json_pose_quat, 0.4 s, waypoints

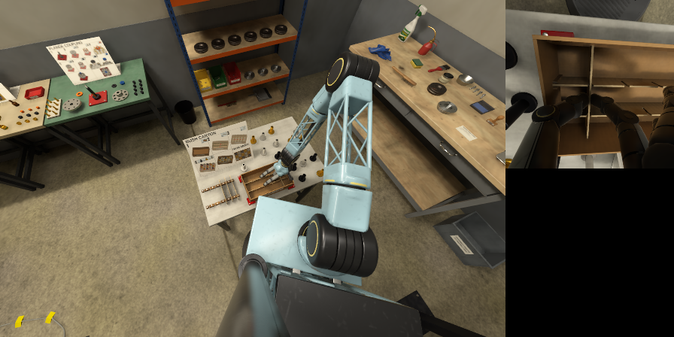R 486 137 51, -4 7 -100, -57 82 8, 0, tips 0 -12 175, 30 123 158, 0 8 178, -30 125 157. Base. Head 13 65. Camera 0 217 1137, 42 9 -90, 22 -98 0
{"arm": {"position": [0.486, 0.137, 0.051], "rotation": [0.009, 0.297, -0.954, -0.040], "gripper": 0.000, "thumb": [0.000, -0.012, 0.175], "index": [0.030, 0.123, 0.158], "middle": [0.000, 0.008, 0.178], "ring": [-0.030, 0.125, 0.157]}, "base": [0.000, 0.000, 0.000], "head": [0.221, 1.130]}

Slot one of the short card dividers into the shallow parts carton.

{"arm": {"rotation": [0.013, 0.297, -0.954, -0.042], "gripper": 0.022, "thumb": [0.000, -0.029, 0.172], "index": [0.030, 0.126, 0.155], "middle": [0.000, 0.020, 0.179], "ring": [-0.030, 0.127, 0.155]}, "head": [0.213, 1.129]}
